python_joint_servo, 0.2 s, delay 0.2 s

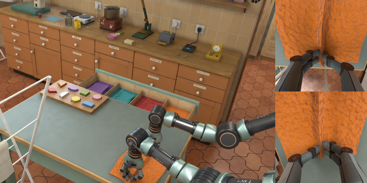R joints 44 -16 52 -12 -95 9, 627 -85 840, 3 0 -100, 100 1 3, 1, tips 0 -9 143, 12 10 145, -12 10 145. L joints 42 -14 56 -11 -97 9, 624 110 841, 3 0 -100, -100 -2 -3, 1, tips 0 9 143, 12 -9 145, -12 -10 146. Torso joints 716. Base. Camera 256 886 1811, 38 -77 -52, -87 -49 9
right.servo_j([0.773, -0.286, 0.904, -0.208, -1.662, 0.164])
right.gripper.move(0.001)
right.move_thumb(0.000, -0.009, 0.143)
right.move_index(0.012, 0.010, 0.145)
right.move_middle(-0.012, 0.010, 0.145)
left.servo_j([0.735, -0.247, 0.984, -0.189, -1.696, 0.155])
left.gripper.move(0.001)
left.move_thumb(0.000, 0.009, 0.143)
left.move_index(0.012, -0.009, 0.145)
left.move_middle(-0.012, -0.010, 0.146)
torso.move(0.716)
base.move(0.000, 0.000, 0.000)

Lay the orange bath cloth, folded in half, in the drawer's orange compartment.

right.servo_j([0.771, -0.290, 0.945, -0.212, -1.705, 0.157])
right.gripper.move(0.000)
right.move_thumb(0.000, 0.007, 0.134)
right.move_index(0.012, -0.005, 0.138)
right.move_middle(-0.012, -0.006, 0.138)
left.servo_j([0.739, -0.253, 1.015, -0.193, -1.735, 0.152])
left.gripper.move(0.000)
left.move_thumb(0.000, -0.008, 0.134)
left.move_index(0.012, 0.006, 0.138)
left.move_middle(-0.012, 0.005, 0.138)
